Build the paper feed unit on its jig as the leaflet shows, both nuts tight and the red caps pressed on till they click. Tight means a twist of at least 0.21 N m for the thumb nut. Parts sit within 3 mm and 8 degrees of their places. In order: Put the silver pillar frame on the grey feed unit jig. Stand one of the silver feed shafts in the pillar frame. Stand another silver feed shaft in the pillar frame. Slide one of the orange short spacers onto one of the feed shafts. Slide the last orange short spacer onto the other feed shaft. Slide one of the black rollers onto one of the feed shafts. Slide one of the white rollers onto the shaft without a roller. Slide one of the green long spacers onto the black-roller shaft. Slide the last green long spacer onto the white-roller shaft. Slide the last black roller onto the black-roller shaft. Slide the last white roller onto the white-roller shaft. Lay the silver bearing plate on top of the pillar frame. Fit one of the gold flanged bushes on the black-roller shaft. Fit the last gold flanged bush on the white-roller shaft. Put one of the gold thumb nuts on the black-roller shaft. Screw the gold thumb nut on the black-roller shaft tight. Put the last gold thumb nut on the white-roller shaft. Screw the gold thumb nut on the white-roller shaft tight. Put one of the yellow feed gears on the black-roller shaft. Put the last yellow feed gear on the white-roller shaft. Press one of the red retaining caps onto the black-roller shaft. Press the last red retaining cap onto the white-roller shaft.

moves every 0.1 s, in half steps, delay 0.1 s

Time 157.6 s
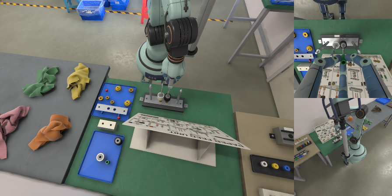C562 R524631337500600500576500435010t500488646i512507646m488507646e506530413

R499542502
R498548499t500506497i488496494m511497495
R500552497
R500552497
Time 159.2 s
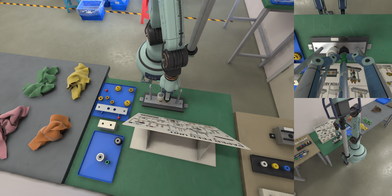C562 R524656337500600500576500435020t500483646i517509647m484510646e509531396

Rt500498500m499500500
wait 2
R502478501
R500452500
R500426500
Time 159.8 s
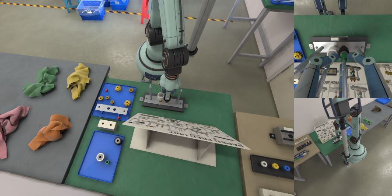C562 R524654337500600500576500435023t500481646i517510647m483510646e509531398

R500410500
R502416501
R500430497
R486450485500502500500
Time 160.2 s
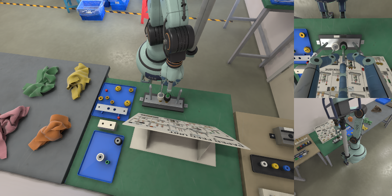C562 R524635337500600500576500435023t500481646i517510647m483510646e507530410

R468464472500506500500
R445470456502510501500
R425474444502512501500
R414482441500514500500
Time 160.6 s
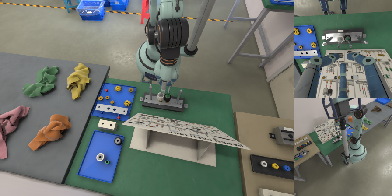C562 R515626330501600500573500431023t500481646i517510647m483510646e508530411

R409490445499516502500
R407500451499518502500
R408508454499520502500
R407514455500520503500
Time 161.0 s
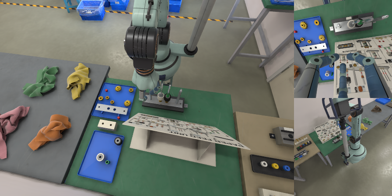C562 R495625318502600500563499423023t500481646i517510647m483510646e510531400

R402520454500520503500
R404526456499520502500
R408530456499520502500
R412538451499522502500
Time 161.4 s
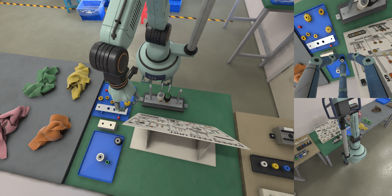C562 R474629309501600500551500414023t500481646i517510647m483510646e505534385

R417544448499522502500
R426550442500522503500
R437552437500522503500
R442556429498520503500
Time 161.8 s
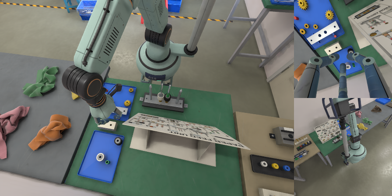C562 R457638297501600501536501407023t500481646i517510647m483510646e496542370

R449560424498520503500
R462564419499520502500
R477566412499518502500
R489566409497518500500
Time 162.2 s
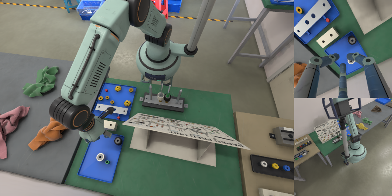C562 R447651281501600501522501403023t500481646i517510647m483510646e486556354

R501562412497516500500
R510556421497514500500
R515548432499510502500
R515536452499508502500
